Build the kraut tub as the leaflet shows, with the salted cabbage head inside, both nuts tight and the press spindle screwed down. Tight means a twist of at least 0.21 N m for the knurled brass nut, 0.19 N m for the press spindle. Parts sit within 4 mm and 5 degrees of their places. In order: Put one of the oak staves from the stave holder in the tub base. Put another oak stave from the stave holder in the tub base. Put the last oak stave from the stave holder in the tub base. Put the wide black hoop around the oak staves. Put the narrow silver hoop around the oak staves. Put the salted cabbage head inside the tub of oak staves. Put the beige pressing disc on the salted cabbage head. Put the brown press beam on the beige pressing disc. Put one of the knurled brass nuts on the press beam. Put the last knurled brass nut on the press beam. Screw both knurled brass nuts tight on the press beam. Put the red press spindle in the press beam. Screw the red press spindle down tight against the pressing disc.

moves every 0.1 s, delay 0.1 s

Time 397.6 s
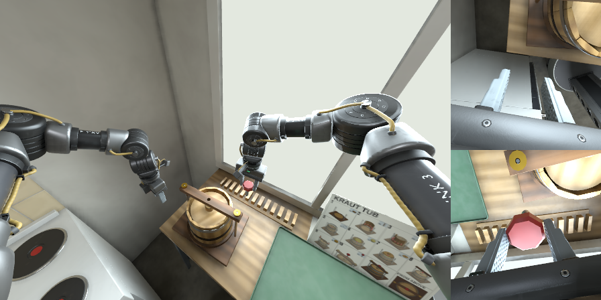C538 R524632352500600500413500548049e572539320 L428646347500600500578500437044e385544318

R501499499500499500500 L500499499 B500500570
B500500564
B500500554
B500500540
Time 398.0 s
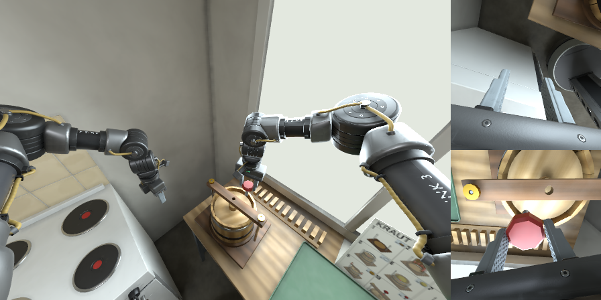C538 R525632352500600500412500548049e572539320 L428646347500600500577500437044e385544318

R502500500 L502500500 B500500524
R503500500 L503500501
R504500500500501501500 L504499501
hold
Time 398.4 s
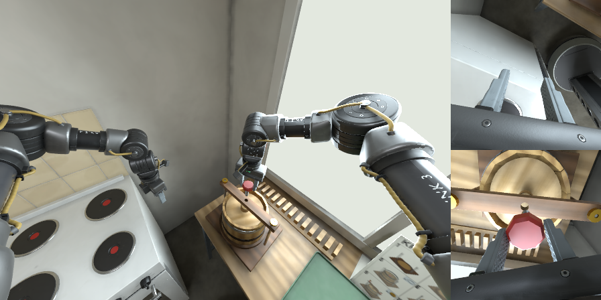C538 R525632352500600500412500548049e573539320 L428646347500600500578500437044e386544318

hold
hold
R498499499500500499500
hold
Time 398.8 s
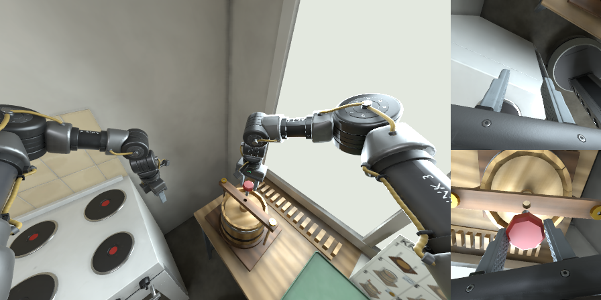C538 R525632352499600500413499548049e572539320 L428646347500600500577500437044e385544318

hold
hold
R500506499
R499512499
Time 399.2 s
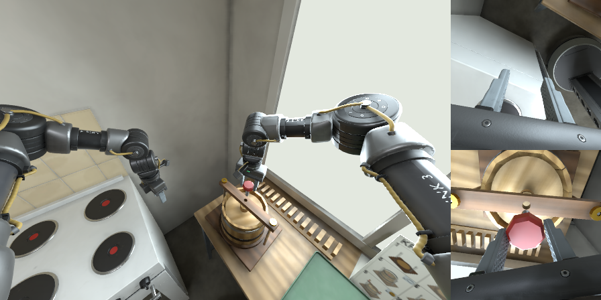C538 R525632352500600500413500548049e572539320 L428646347500600500577500437044e385544318

R498516499500499500500
R498515499
R499509499
hold
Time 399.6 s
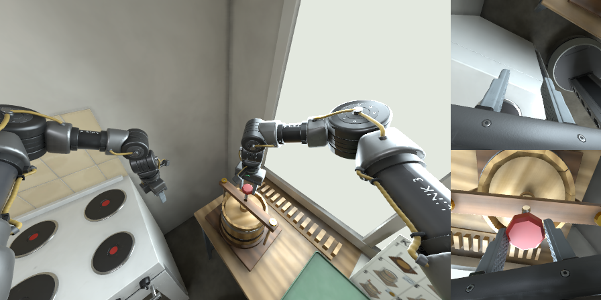C538 R524638352500600500412500548049e571544321 L428646347500600500577500437044e386544318

hold
R500500499
hold
hold
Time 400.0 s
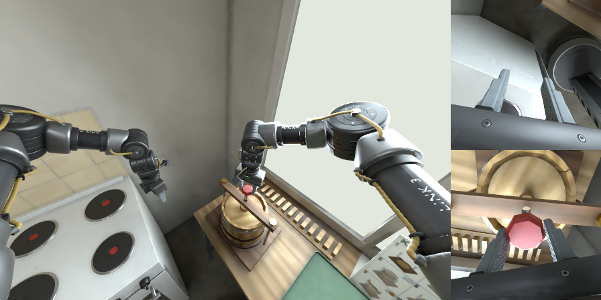C538 R524639352500600500412500548049e571544321 L428646347500600500578500437044e385544318

hold
R500500500500501500500
R500502499
R499503499
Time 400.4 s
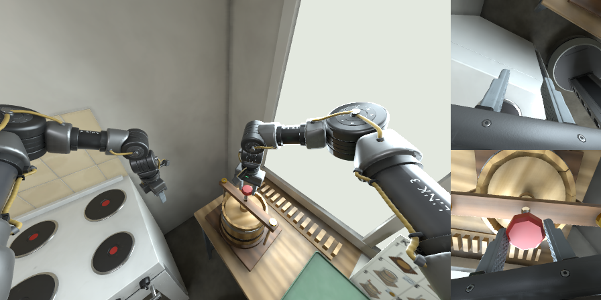C538 R524639352500600500413500548049e571544321 L428646347500600500577500437044e385544318

R499503499
R500502500
R500503500
R500504500
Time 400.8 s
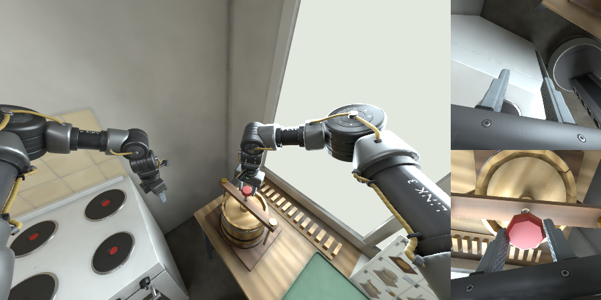C538 R524641352500600500413500548049e571545321 L428646347500600500577500437044e385544318

R500504499
R500503500
R500503500
hold
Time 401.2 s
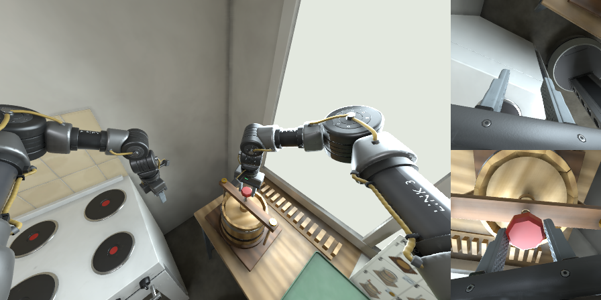C538 R524642352500600500413500549049e570546321 L428646347500600500577500437044e385544318

hold
R500503499500525500500
R501503499500550500500
R501503499500560500500e505511501
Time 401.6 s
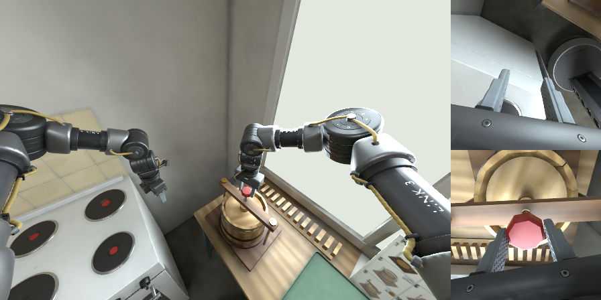C538 R524642352500600500427500568049e570547321 L428646347500600500577500437044e385544318

R501503499500561500500e502507500
R500503499500561500500e500503500
R500503499500562500500e500502500
R500503499500561500500e500501500
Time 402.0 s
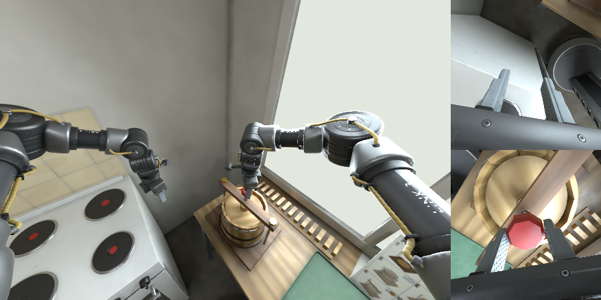C538 R524642352500600500507500600049e571550322 L428645347500600500577500437044e385544318

R500503499500560500500e499499500
R500503500500560500500
R500503500500561500500e500502500
R500503500500562500500e499501500
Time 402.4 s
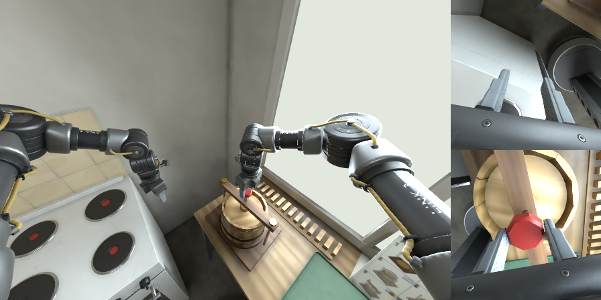C538 R524643352500600500582500558049e571550322 L428646347500600500578500437044e385544318

R500504500500561500500e499503500
R500504500500561500500e500502500
R500504500500562500500e500505500
R500504500500561500500e499503500
